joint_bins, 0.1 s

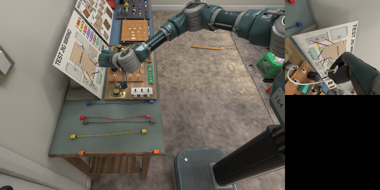R joints 61 55 -82 89 11 -72 42, 620 -414 943, 3 -72 -69, 100 -3 7, 0, tips 16 36 124, 16 55 126, 6 45 63, -11 43 56, -22 42 51. Torso joints 778. Base. Camera 478 207 1550, -3 -57 -82, -100 3 1

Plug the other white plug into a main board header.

127 127 127 126 125 128 129 0 128 128 128 128 128 128 128 128 128 128 128 128 128 128 128 128 128 128 128
